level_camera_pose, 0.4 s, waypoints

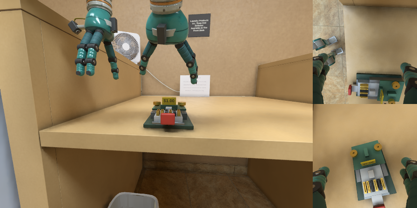R 31 -35 361, 8 74 66, 95 13 -27, 126, tips 0 -75 146, 12 74 147, -12 74 147. L -143 -36 351, 0 100 0, 12 0 99, 126, tips 0 75 145, 12 -74 147, -12 -74 147. Head -18 8. Camera 965, 0 14 99, 100 0 0
R508491340508574566595513473126t500500500i500500500m500500500 L464491338500600500512500599126t500500500i500500500m500500500 E500500

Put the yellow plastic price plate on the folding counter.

R508496343508574566595514473112t500510500i500490500m500490500 L464491338500600500513500599126
